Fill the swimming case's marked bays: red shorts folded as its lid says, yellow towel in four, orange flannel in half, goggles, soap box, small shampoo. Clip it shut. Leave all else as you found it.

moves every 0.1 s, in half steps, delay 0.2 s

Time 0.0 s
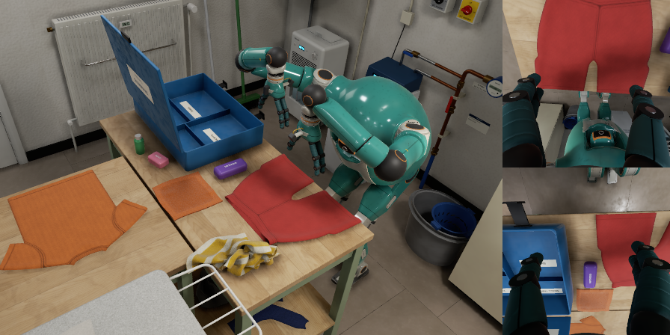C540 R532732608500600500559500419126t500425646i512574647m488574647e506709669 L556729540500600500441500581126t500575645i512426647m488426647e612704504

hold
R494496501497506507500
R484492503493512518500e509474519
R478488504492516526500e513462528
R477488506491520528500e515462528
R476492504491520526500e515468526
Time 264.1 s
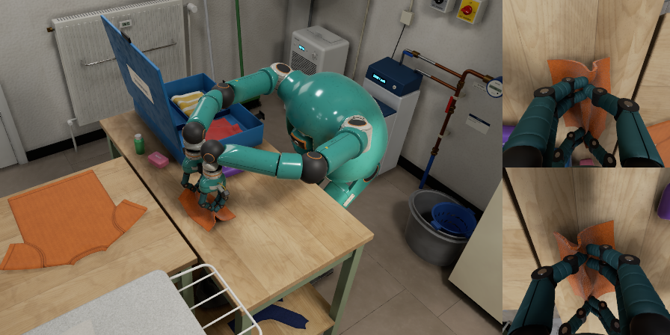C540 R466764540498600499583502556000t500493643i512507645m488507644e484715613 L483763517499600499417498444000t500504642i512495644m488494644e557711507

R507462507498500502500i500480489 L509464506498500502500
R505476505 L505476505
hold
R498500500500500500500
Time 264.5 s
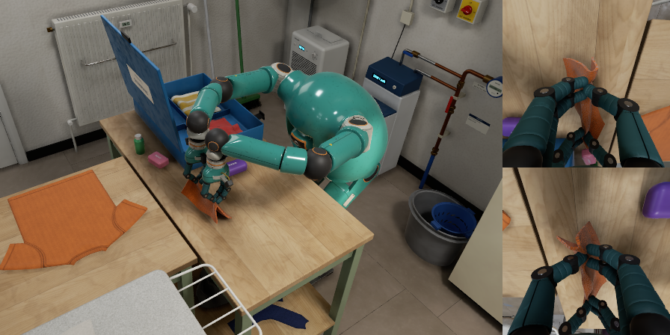C540 R468756541496600497583505556000t500493643i512507645m488507644e483711615 L484756518497600497417495444000t500504642i512495644m488494644e559707506

hold
hold
hold
hold
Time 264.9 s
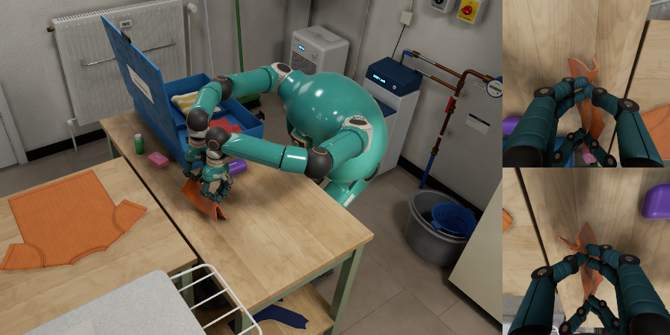C540 R467756541496600497583505556000t500493643i512507645m488507644e483711615 L484756518497600497417496444000t500504642i512495644m488494644e559707507

hold
hold
hold
hold
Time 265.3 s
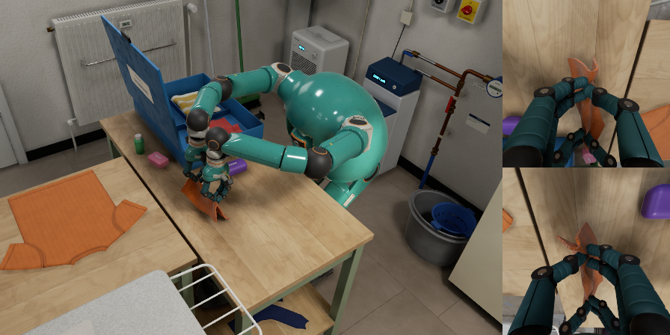C540 R467756541496600497583505556000t500493643i512507645m488507644e483711615 L484756518497600497417496444000t500504642i512495644m488494644e559707507

hold
R513486514496500503500 L511484514499500504500
R523472528495502507500 L521468529497502507500
R527462536495502507500 L525460536495502507500
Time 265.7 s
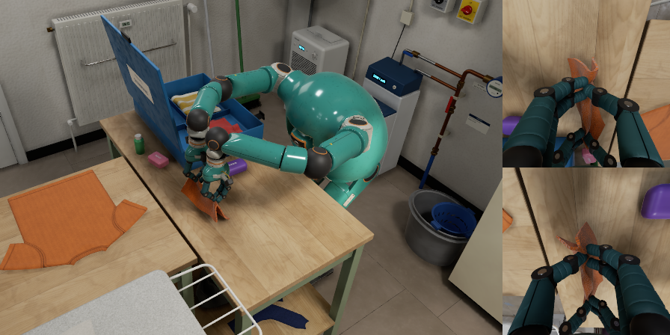C540 R469754543495600496583507556000t500493643i512507644m488507644e481711617 L485754520495600497418494444000t500504642i512495644m488494644e560706506

R529460535497500507500 L525462536495502507500
R526462534497500507500 L524464532495500507500
R526462534495502507500 L524462532495502507500
R524460534495502507500 L522460533497502507500
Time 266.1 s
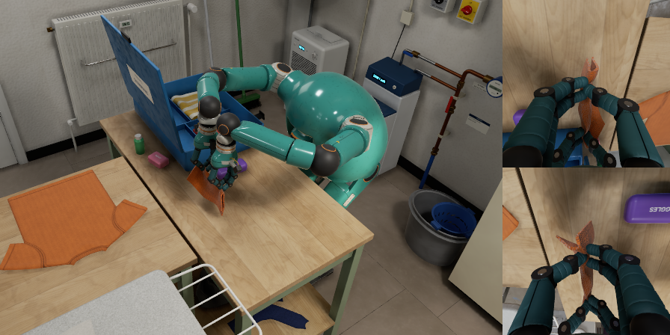C540 R474747549489599493582513555000t500493643i512507644m488507644e475706626 L490747526490599493417488445000t500504642i512495644m488494644e565702505

R523462535497502507500 L521462535497502507500
R520470541497500505500 L521470537497500505500
R516480546497500505500 L520476541497500505500
R517482550 L519482547497500505500
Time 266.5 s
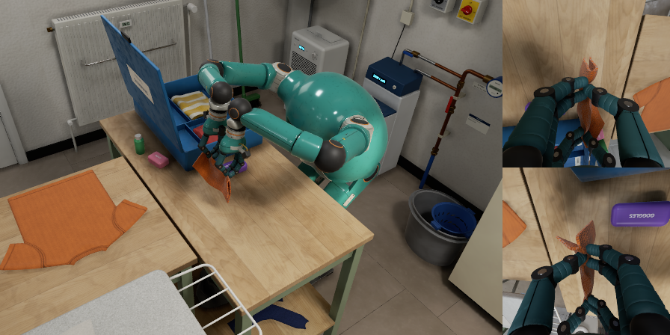C540 R479739559484598489582519554000t500493643i512507644m488507644e472702633 L495738535484598490418481446000t500504642i512495644m488494644e568698505

R519482549499502504500e492476546 L519482549497502505500
R519482549497500505500e497464551 L519482547
R517480550497500505500e496472547 L518482545498500502500
R517478548e495480542 L516480546497500505500
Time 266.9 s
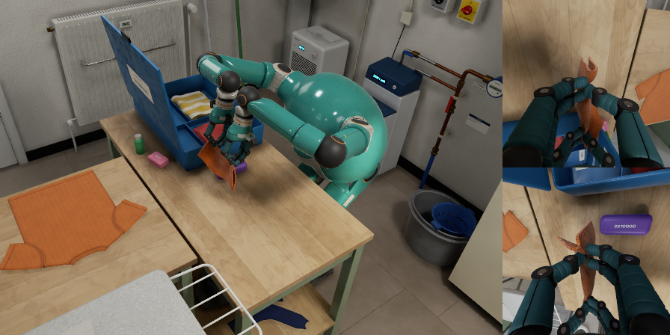C540 R483735568480597488582523553000t500493643i512507644m488507644e470698643 L498735544481598488418478447000t500504642i512495644m488494644e567695506

R516482546498502502500 L517482548497502505500
R518482545499502504500 L517480550499502504500e493476518
R518484542497500505500 L515480548499500504500e493474519
R513490526498500502500 L510488531
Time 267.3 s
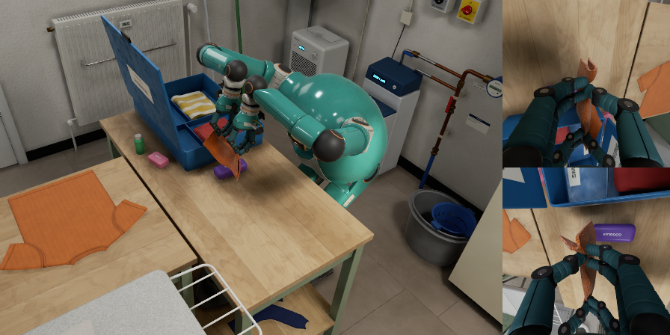C540 R486731578477596486581527552000t500493643i512507644m488506644e469694652 L502731554478597486418474448000t500504642i512495644m488494644e566691510

hold
hold
hold
hold
